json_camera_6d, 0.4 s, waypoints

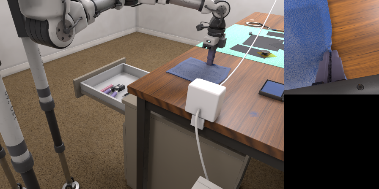R 297 -142 978, -2 85 53, 64 -40 65, 3. Camera 1158, 2 -85 -53
{"arm": {"position": [0.297, -0.142, 0.978], "rotation": [-0.765, -0.352, 0.539, 0.644, -0.398, 0.654], "gripper": 0.003}}

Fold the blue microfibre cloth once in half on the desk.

{"arm": {"position": [0.275, -0.157, 0.937], "rotation": [-0.765, -0.354, 0.538, 0.643, -0.399, 0.653], "gripper": 0.000}}
